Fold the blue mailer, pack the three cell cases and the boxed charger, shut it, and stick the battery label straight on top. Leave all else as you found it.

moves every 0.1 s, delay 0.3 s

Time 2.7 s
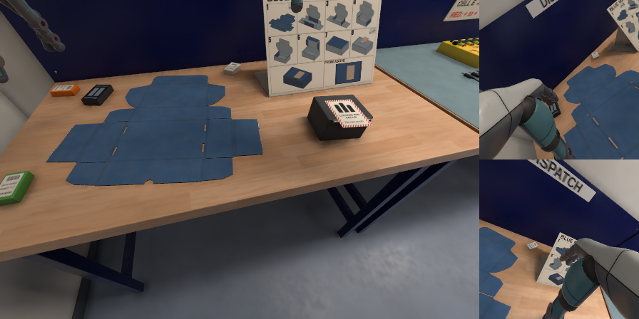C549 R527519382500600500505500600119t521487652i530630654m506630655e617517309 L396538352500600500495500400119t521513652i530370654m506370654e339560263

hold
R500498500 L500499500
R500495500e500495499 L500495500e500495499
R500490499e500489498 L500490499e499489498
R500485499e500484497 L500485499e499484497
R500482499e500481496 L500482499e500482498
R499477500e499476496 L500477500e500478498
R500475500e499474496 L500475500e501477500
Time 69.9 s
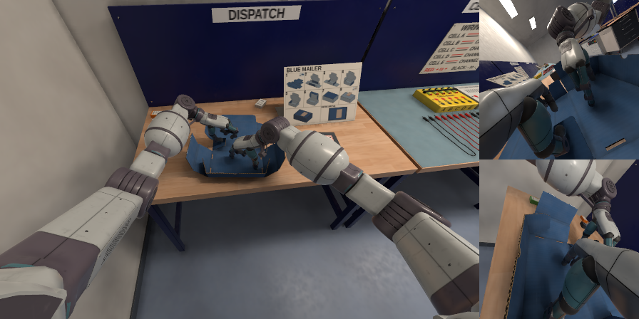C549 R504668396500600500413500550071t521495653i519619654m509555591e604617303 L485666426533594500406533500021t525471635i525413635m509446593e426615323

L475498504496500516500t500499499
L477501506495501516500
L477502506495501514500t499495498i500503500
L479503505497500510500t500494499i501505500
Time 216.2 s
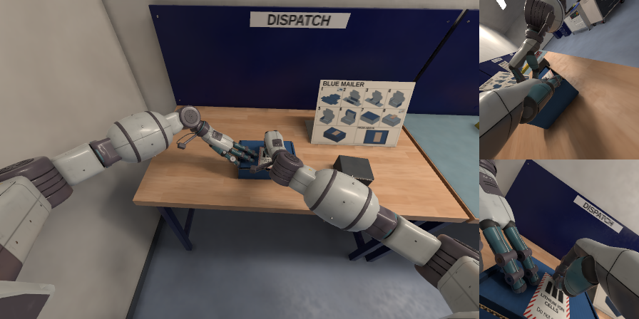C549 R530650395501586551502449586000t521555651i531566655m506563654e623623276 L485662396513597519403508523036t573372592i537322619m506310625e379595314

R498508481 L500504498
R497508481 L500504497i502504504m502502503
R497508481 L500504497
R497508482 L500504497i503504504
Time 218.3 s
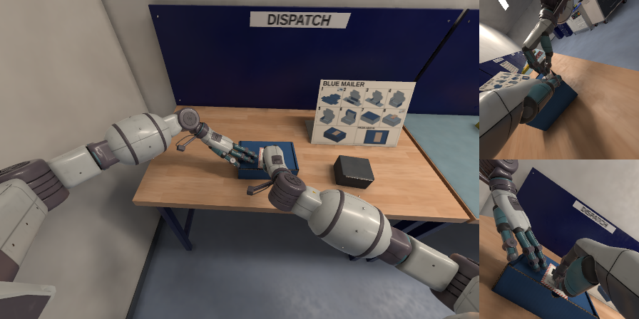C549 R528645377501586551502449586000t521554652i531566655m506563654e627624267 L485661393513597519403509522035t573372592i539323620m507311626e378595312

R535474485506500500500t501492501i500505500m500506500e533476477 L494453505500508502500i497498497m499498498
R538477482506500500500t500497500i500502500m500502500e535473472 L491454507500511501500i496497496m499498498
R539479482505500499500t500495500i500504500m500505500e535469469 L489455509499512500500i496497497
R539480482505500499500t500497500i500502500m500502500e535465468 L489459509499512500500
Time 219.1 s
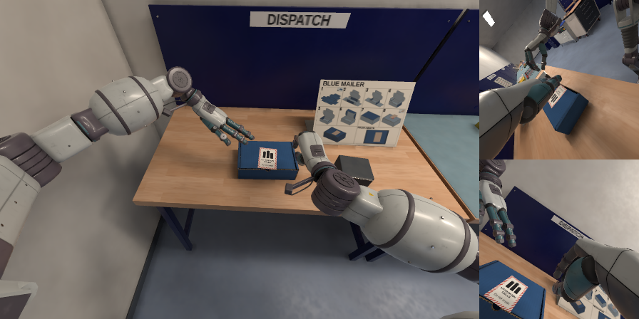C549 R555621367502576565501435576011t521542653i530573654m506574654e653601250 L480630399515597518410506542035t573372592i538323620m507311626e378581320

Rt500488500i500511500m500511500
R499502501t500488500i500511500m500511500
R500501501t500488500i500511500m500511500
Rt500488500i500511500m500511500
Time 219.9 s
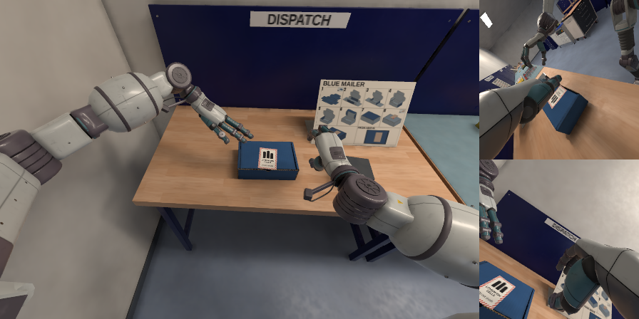C549 R561617364502574567501433574064t521516653i530600654m506600654e658594245 L479630398514597518410506543035t573372592i537323620m507311626e378581320

hold
hold
L512514500497494502500
L524528501493488503500
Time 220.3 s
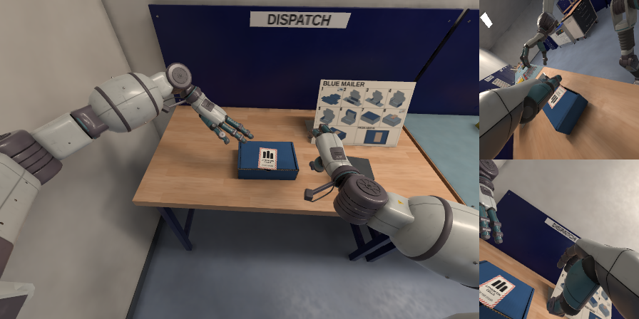C549 R561617364502574567501433574074t521511653i530605654m506606654e658594245 L480630398514597518410506543035t573372592i537323620m507311626e378581320

L531537502491485504500
L529536504492485504500e522510509
L527535502493486504500
L523535501494488503500
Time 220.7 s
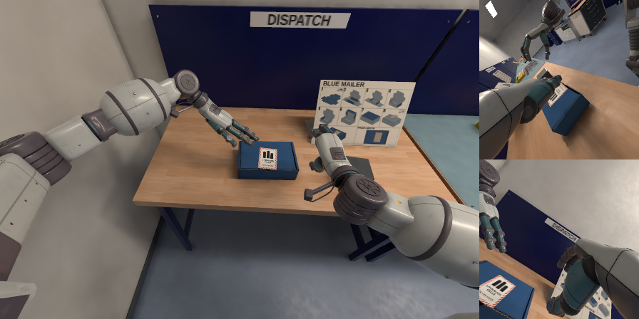C549 R561618364502574567501433574074t521511653i530605654m506606654e658594245 L487639398509599511405505530035t573372592i537323620m507311626e384585322

R499501499 L515534499497492502500
L506531500499496501500
L501523500
L500518500
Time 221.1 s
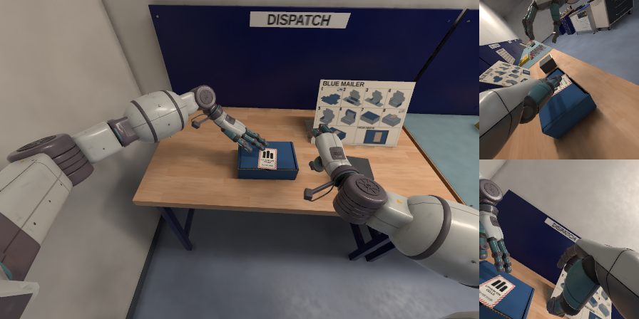C549 R561618364502574567501433574074t521511653i530605654m506606654e658594245 L496654399502600503401502513035t573372592i537323620m507311626e392590325

L500514499
L500515499
Lm500504505e502500502
L501509500m500504506
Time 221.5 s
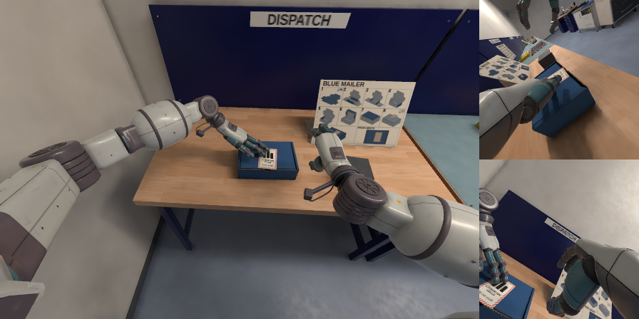C549 R561618365502574567501433574074t521511653i530605654m506606654e658594245 L496660399503600503401503512036t573372592i537323620m507308623e393593324

L501507500m500505507
Lm500506508
Lm500506507
Li501502502m500507508
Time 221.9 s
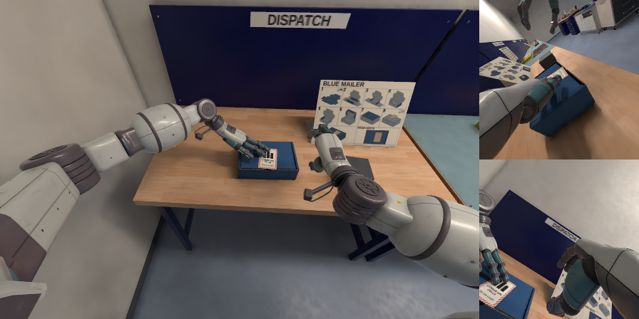C549 R561618365502574567501433574074t521511653i530605654m506606654e658594245 L497662399507600503401507512038t573372592i537321618m506305620e393594323

Li501502503m500507508
Lm500509510
L500507500499500506500i501503503m500510511
L499509500495500506500i501501501m500511512
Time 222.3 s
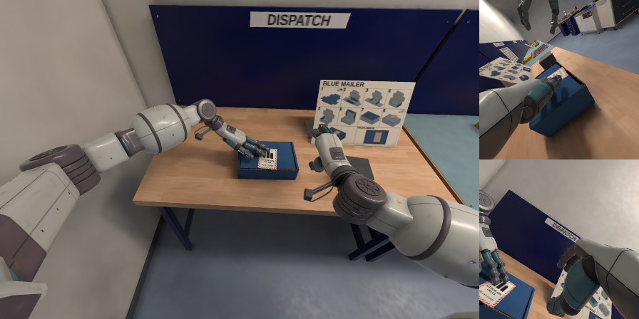C549 R561618365502574567501433574074t521511653i530605654m506606654e658594245 L497662399507600503401507512038t573372592i538322618m506306620e393594323

L497513500491500507500
L496515500489501508500i500503503
L496516500490501508500m500511512
Lm500513515
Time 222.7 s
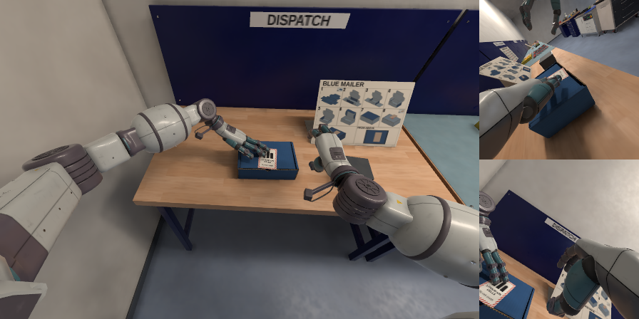C549 R561618365502574567501433574074t521511653i530605654m506606654e658594246 L497663399508600497401508512038t573372592i538321618m507305619e395595325

L497512499497500509500i499504505m499514517
Lm498516519
L498509499i498505506m498517520
L500501499503501509500i498506506m498518521
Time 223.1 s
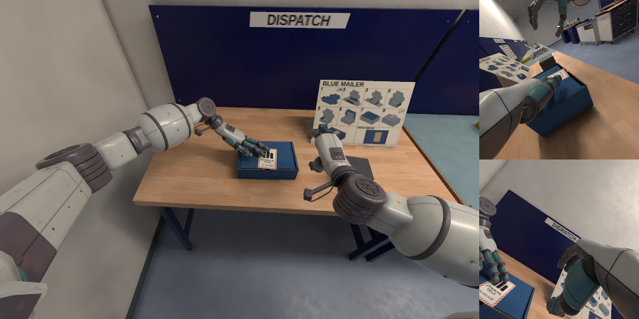C549 R561618365502574567501433574074t521511653i530605654m506606654e658594245 L496664399509599488401510512040t573372592i539321617m507303615e399596326

L500490499506500509500i498506506m498519522
L498472499510500508500m499519521e481478502
L493457499513502505500i499500501m500520520e474472500
L481449499512505503500i500497497m500515513
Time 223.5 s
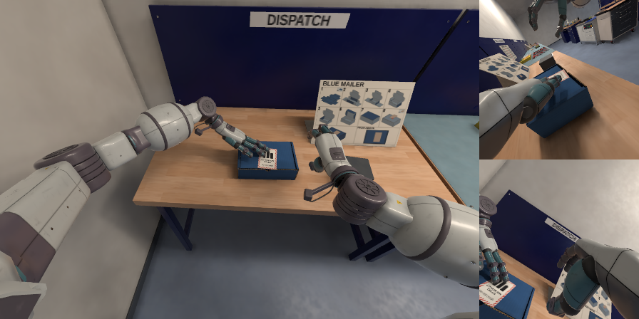C549 R561618364502574567501433574074t521511653i530605654m506606654e658594245 L496661398507599492401508512035t573372592i537326622m506308623e397594325

L470450498509507501500i501496496m500496496
L464454498506508500500m501485486
L466458498505508499500m501484485
L478473499503506500500m501491490
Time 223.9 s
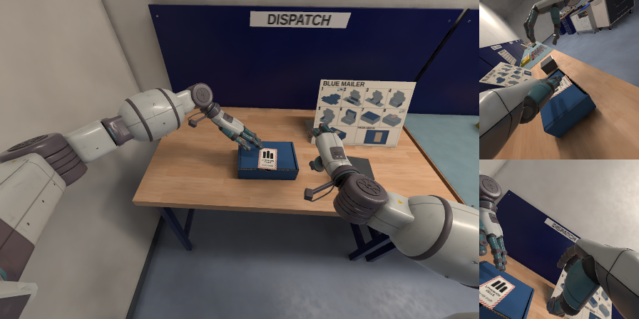C549 R561617364501574567501433574074t521511653i530605654m506606654e658594245 L489642398504600508402503518026t573372592i537324621m506327642e385584323

Lt500501501m500497496
hold
L501501501t500500499
Lt500499499
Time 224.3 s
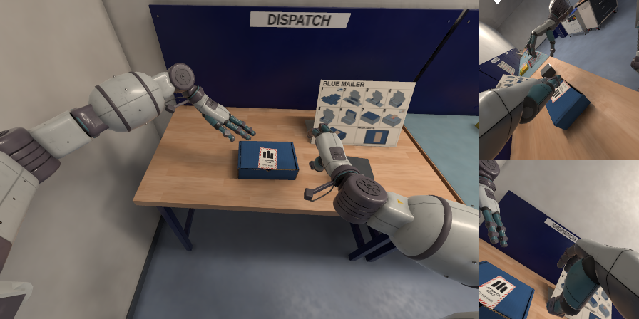C549 R561618364502574567501433574074t521511653i530605654m506606654e658594245 L480631398506599514404502526035t573372592i538323619m507311626e378580320

hold
L499501499
L499501500
Lt501500500
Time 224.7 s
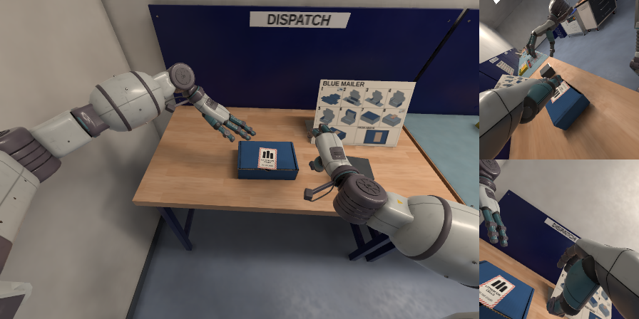C549 R561617364502574567501433574074t521511653i530605654m506606654e658594245 L480631398505599513403502526035t573372592i538323619m506311626e378580320

hold
Lt499500500
Lt496499500
hold
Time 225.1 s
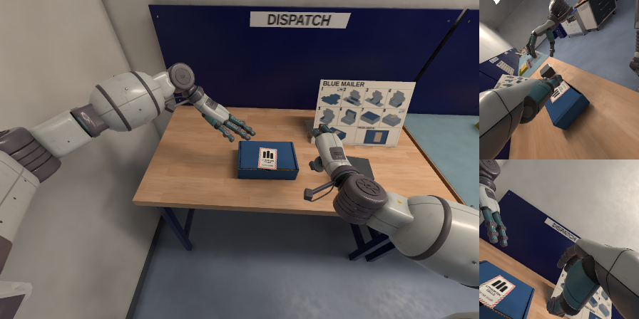C549 R561618364502574567501433574074t521511653i530605654m506606654e658594245 L480631398505599513403502526036t575373592i538323619m506311626e378580320

Lt494497500
Lt497498500
Lt497499500
Lt501500500
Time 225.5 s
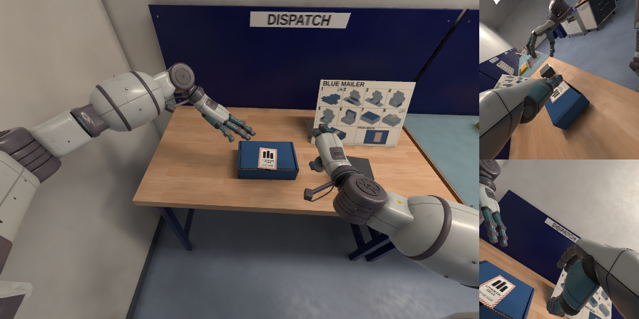C549 R561618364502574567501433574074t521511653i530605654m506606654e658594245 L480631398505599513403502526035t573372592i538323619m506311626e378580320

hold
Lt501500500
Lt498499500
Lt498499500
Lt501500500
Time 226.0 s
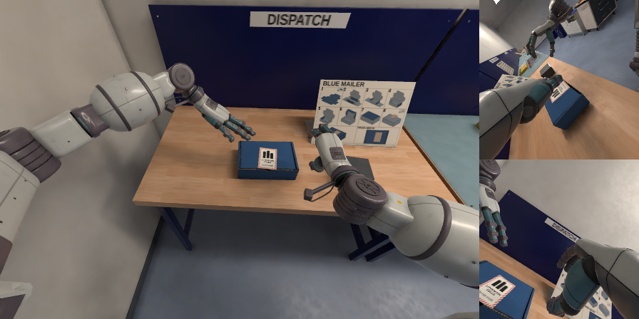C549 R561618364502574567501433574074t521511653i530605654m506606654e658594245 L480631398505599513403502526036t574373592i538323619m506311626e378580320

hold
hold
Lt499500500
Lt497499500
